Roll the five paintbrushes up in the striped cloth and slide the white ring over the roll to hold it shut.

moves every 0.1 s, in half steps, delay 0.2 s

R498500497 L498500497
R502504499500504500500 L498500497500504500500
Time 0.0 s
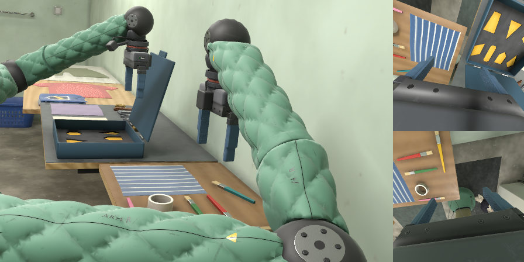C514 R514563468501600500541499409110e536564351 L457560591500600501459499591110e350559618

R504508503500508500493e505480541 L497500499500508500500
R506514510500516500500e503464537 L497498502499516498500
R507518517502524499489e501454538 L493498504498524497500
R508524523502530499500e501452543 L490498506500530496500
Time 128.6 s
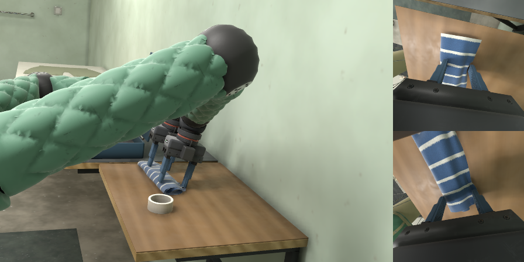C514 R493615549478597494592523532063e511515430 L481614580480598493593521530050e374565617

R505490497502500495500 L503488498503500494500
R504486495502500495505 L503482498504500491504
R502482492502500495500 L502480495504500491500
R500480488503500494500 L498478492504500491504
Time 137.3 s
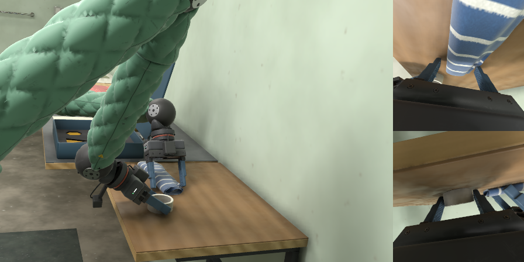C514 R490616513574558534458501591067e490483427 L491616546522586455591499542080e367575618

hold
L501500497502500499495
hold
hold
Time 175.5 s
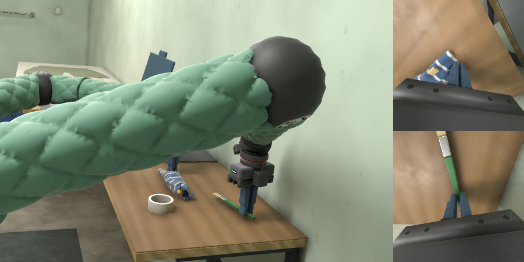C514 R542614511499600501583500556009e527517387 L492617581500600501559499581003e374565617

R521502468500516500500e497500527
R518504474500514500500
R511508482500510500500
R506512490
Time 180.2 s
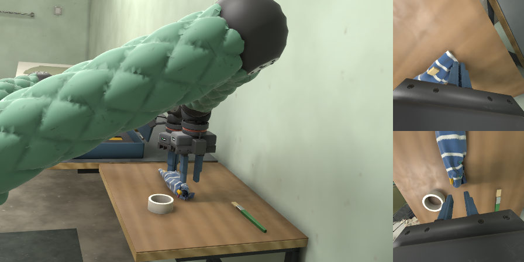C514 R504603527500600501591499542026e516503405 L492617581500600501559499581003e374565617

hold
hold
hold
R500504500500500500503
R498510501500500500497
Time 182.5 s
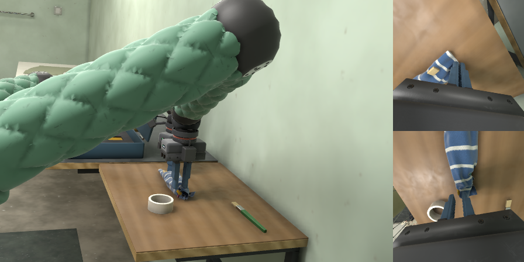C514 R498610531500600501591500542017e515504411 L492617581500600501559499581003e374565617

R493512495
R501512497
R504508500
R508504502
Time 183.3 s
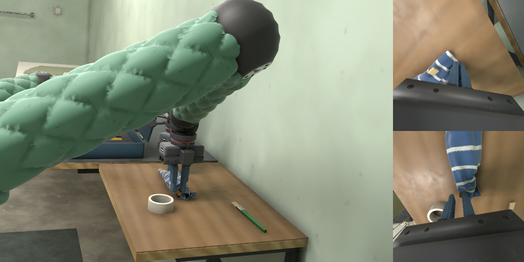C514 R497612531500600501591500542017e515505412 L492617581500600501559499581003e374565617

R502512499
R501510497
R501508497
R499508498
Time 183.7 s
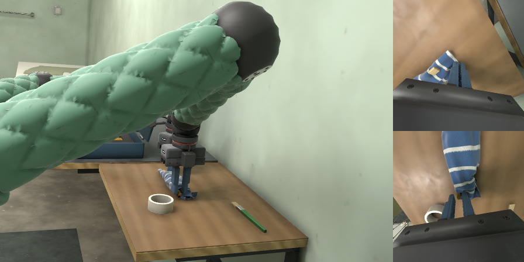C514 R498614532500600501591500542017e516506413 L492617581500600501559499581003e374565617

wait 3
R500506496500500500503
R500506496500500500497
R498504497
R497502495
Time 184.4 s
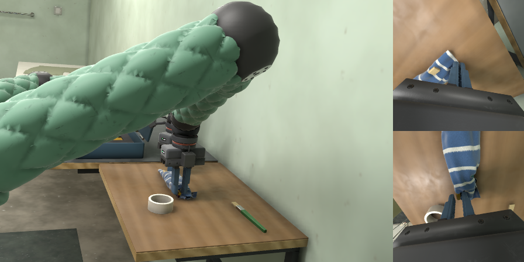C514 R498614532500600502591499542017e516506413 L492617581500600501559499581003e374565617

hold
hold
hold
R500504496500500500497
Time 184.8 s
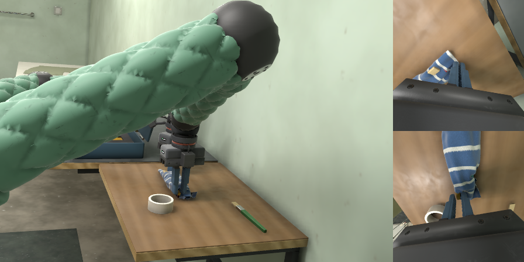C514 R498614532500600502591499542014e515506413 L492617581500600501559499581003e374565617

R500504496500500500496
R501504497498500501508
R501504497498500501497
R498504497500500500497
hold
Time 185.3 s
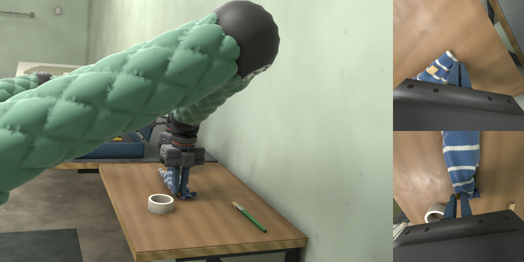C514 R498614532500600501591499542012e515506413 L492617581500600501559499581003e374565617

hold
R500504496501500502497
hold
R500504496498500501508
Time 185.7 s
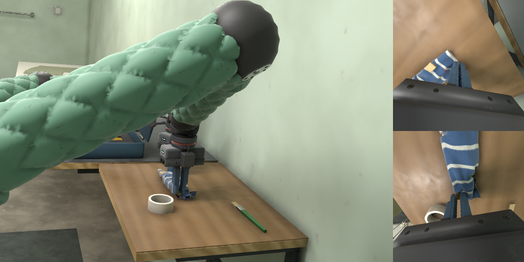C514 R498614532500600502591499542009e515506413 L492617581500600501559499581003e374565617

hold
hold
hold
hold
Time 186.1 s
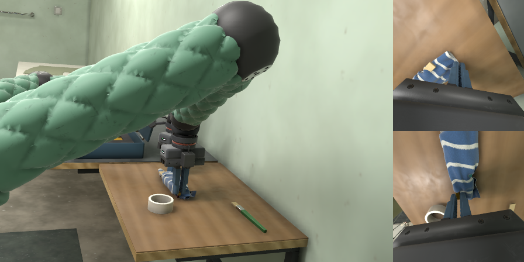C514 R498614532500600501591500542009e516506413 L492617581500600501559499581003e374565617

hold
hold
hold
R501502497
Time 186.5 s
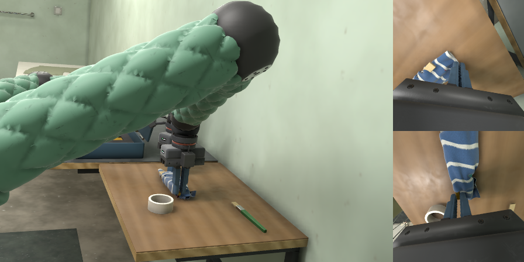C514 R498614532500600501591500542009e516506413 L492617581500600501559499581003e374565617

R501500497
R500498496
R500496491
R502496487
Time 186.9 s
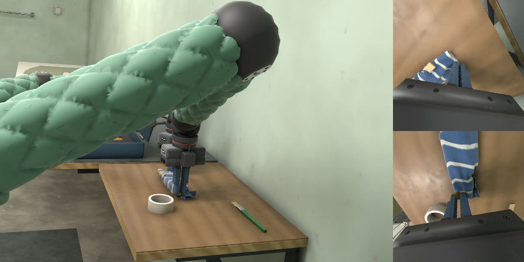C514 R498614532500600501591500542009e516506413 L492617581500600501559499581003e374565617

R505496484
R508498482
R507500480
R504500479
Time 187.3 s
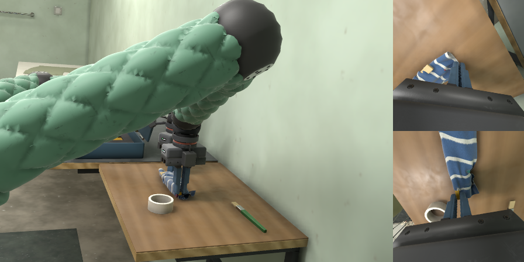C514 R499613530500600501591500542009e516506411 L492617581500600501559499581003e374565617

R504500479
R505500481
R505502481
R505502481
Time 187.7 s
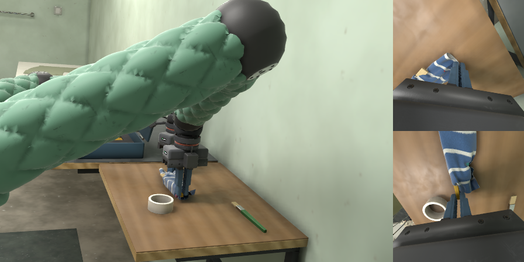C514 R500613526500600501591500542009e517505408 L492617581500600501559499581003e374565617

R505502481
R504502486
R503500489
hold
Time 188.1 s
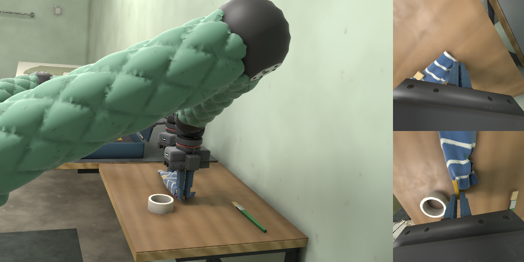C514 R501613523500600501591500542009e517505405 L492617581500600501559500581003e374565617

hold
hold
hold
hold
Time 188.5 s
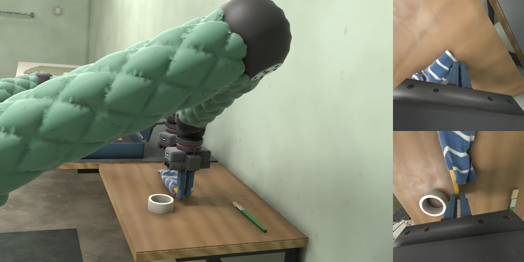C514 R501612522500600501591500542009e518505404 L492617581500600501559499581003e374565617

hold
hold
hold
R502502495
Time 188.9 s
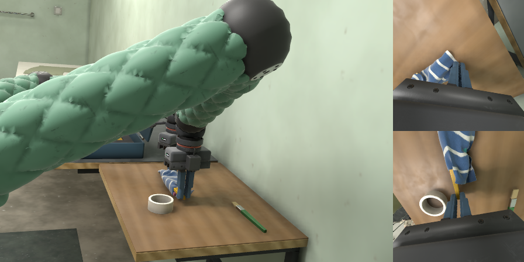C514 R501612522500600501591500542009e518505404 L492617581500600501559499581003e374565617

R504502491
R506500485
R507500480
R508500477
R507502476
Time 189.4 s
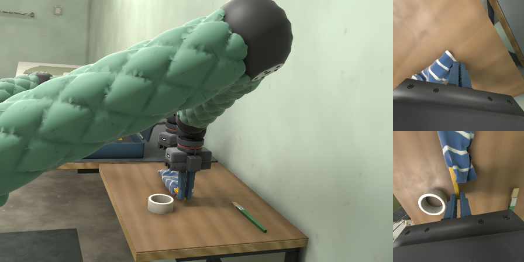C514 R502613521500600501591500542009e518504402 L492617581500600501559499581003e374565617

R507502476
R507502476
R510500476
R510500476 L501502497
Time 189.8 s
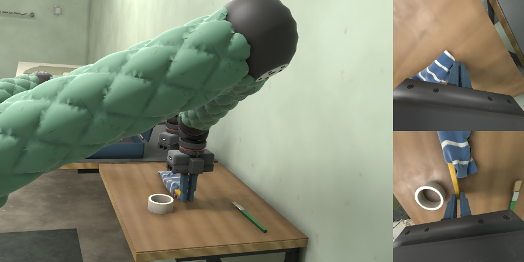C514 R504613517500600501591500542009e519504398 L492617581500600501559500581003e374565617

R510500476
R508502477
R507502476
R507500476
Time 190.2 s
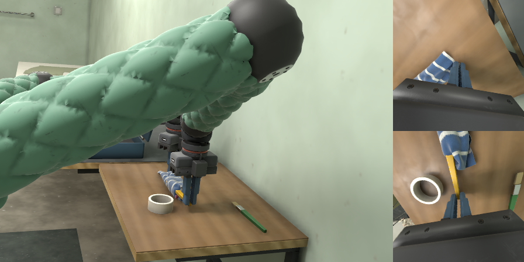C514 R505612512500600501591500542009e519504394 L492617581500600501559500580003e374565617

R510500474
R511500475
R510500476
R507502476
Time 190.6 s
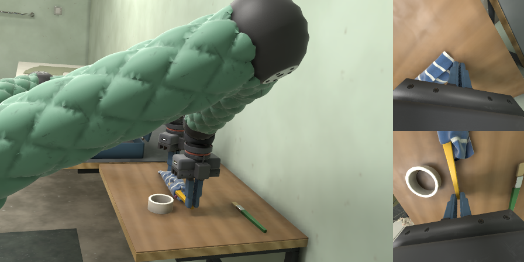C514 R507612509500600501591500542009e520504389 L492617581500600500559500580003e374565617

R509502475
R510500476
R510500476
R509502475
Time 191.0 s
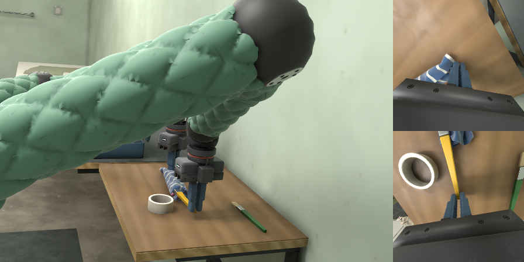C514 R509613504500600501591500542009e521504385 L492617581500600501559500580003e374565617

R509502475
R509502475
R511502475
R513500474
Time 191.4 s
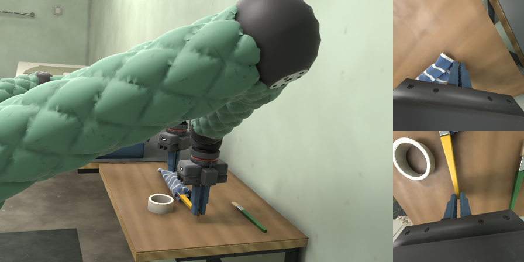C514 R511613499500600501591500542009e521504380 L492617581500600500559500580003e374565617

R513500474
R511502475
R508502482
R505502488
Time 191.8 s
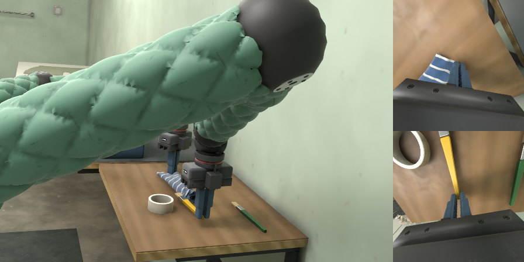C514 R513613494500600501591500542009e522504375 L492617581500600501559500580003e374565617

R502502492
hold
R501500497
hold
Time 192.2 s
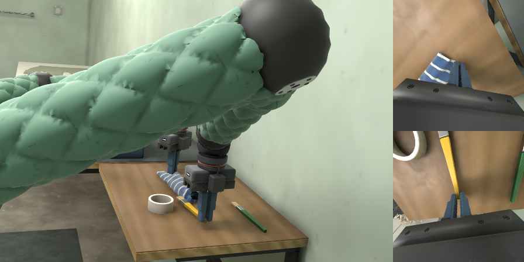C514 R515613492500600501591500542008e522505373 L492617581500600501559499580003e374565617

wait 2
R503500494
R508502489
R515502482
R521502477
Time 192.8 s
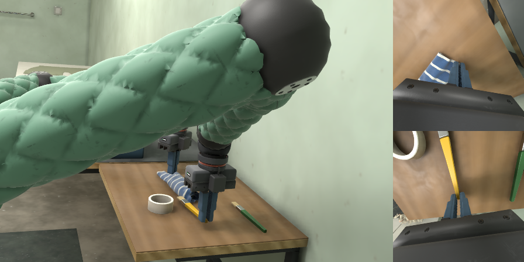C514 R515613491500600501591500542008e522505372 L492617581500600501559499580003e374565617

R527502478
R529502482
R532502491
R534504499502502499500e503506546
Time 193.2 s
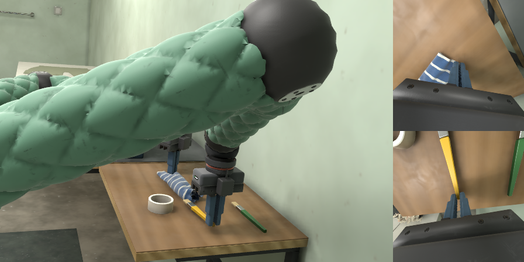C514 R520613487500600501591500542008e522506368 L492617581500600501559499581003e374565617

R535504506
R537502509500502500500
R538502511500502500500
R540504510
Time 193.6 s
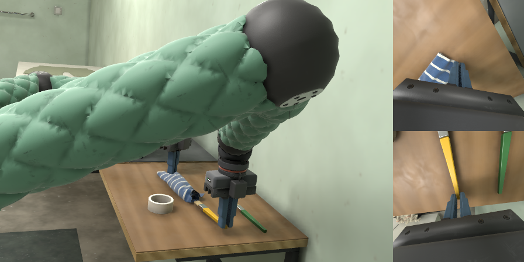C514 R527613488500600502591500541008e523507368 L492617581500600501559499580003e374565617

R539502508502502499500
R538502506
R532504505499502498500
R525508504
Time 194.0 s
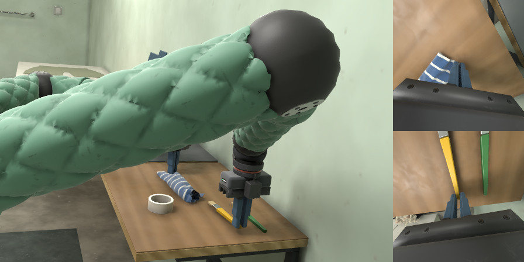C514 R536614490499600502592500540008e524510370 L492617581500600501559499580003e374565617

R517512502
R509514500
R501510497
R499506498
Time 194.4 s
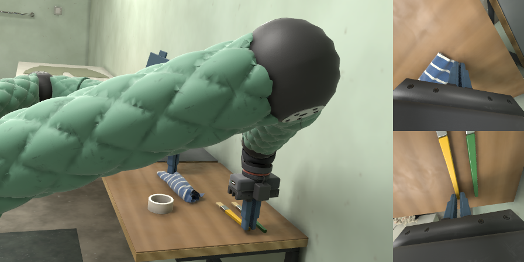C514 R541616492500600501592500539008e525512372 L492617581500600501559499580003e374565617

R501504497
hold
R500502496
hold
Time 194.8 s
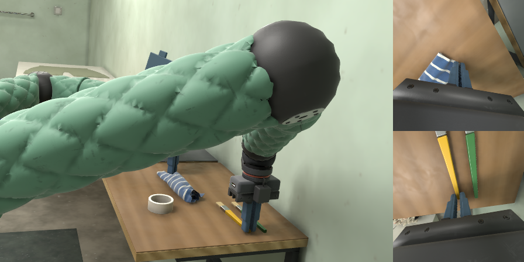C514 R541617492500600501592499539008e526513372 L492617581500600501559499581003e374565617

hold
R498502497500500500517
hold
hold
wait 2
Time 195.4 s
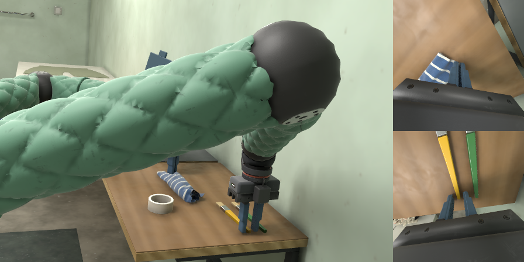C514 R541617492500600501592499539025e526513372 L492617581500600501559499581003e374565617

R501500497
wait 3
R499492498
R499482498500500500504
R497470499
R495462503500500500505
R483462519
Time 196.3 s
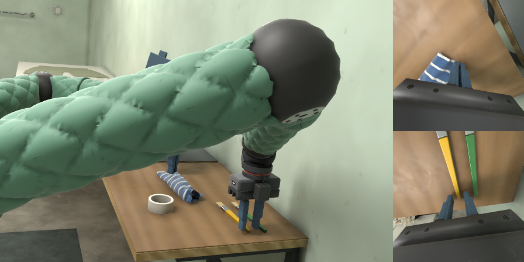C514 R541615492500600501592500539025e525512372 L492617581500600501559499580003e374565617

R468468536500500500507
R453476551
R445482558500498500507
R440486561e485490605
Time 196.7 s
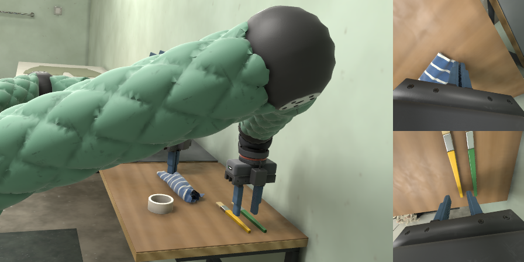C514 R537607497500600501592500539037e524508374 L492617581500600501559499581003e374565617

R439486559503498501507e481490605
R439484559e479494606
R442486560500498500506
R444486559
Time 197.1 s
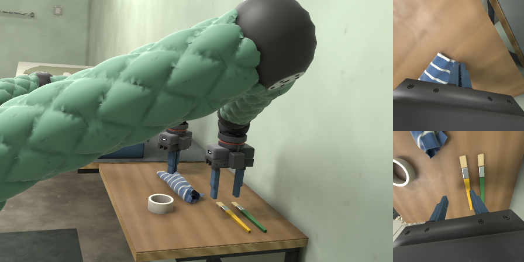C514 R525603510500600501591500540051e521504387 L492617581500600501559500580003e374565617

R447490553500498500500
R461492538
R477496524
R490498510
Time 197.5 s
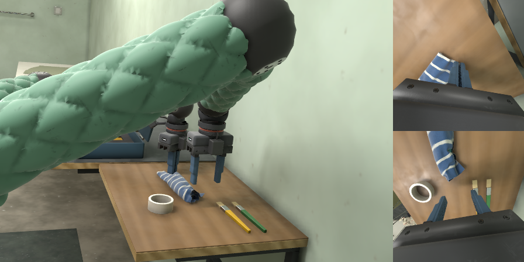C514 R513601523500600501591500542057e517502399 L492617581500600501559500581003e374565617

R496500500501500502505
hold
hold
R501500497502500499497
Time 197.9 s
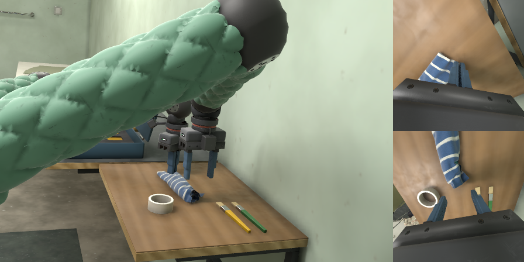C514 R510600527500600501591500542057e516502403 L492617581500600501559499581003e375565617

hold
hold
hold
hold
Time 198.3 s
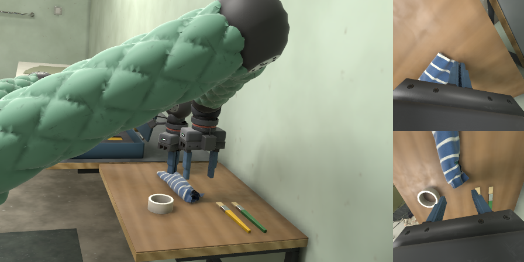C514 R510600527500600502591500542060e516502402 L492617581500600501559499581003e374565617

L499498498
L501492497
L501482497
L501474497502500499506
L501472497502504499500
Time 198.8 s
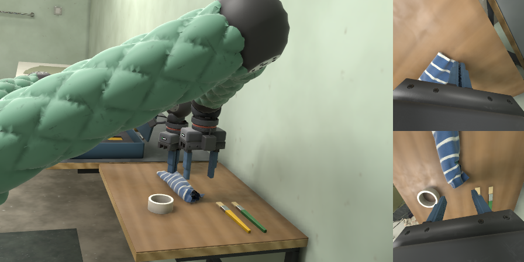C514 R510600527500600502591500542059e516502402 L492617581500600501559499581003e374565617

L501472497500510500516
L500476500500516500500
L502478503500524500511
L502480503500530500500
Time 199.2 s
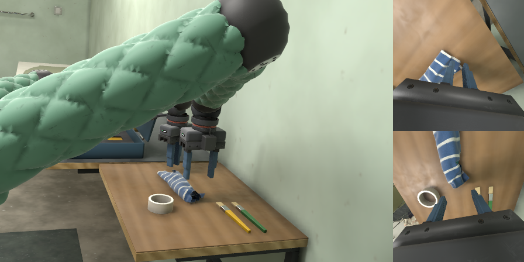C514 R510600527500600502591500542059e516502402 L492611581501600501562499578019e375564617

L504480503500532500512e489500501
L504480503500532500500
L504480503500530500510
L504482503500530500500
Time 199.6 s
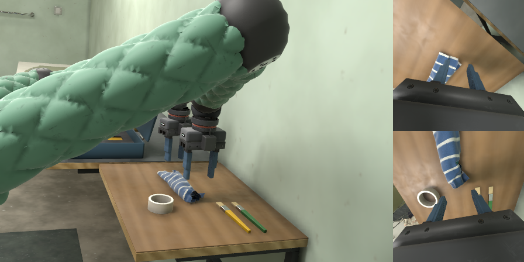C514 R510600527500600502591500542059e516502402 L493606583501600501579499562042e375562616

L504484503500528500503
L503488501500520500500
L502494499500512500500
hold
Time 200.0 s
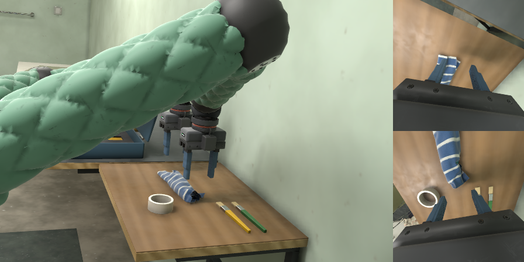C514 R510600527500600502591500542059e516502402 L493602584501600501589499545055e375561616

hold
L498500497
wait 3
R504506503500500500497 L500504496502502499497
R508512507500500500496 L499508494503502496495
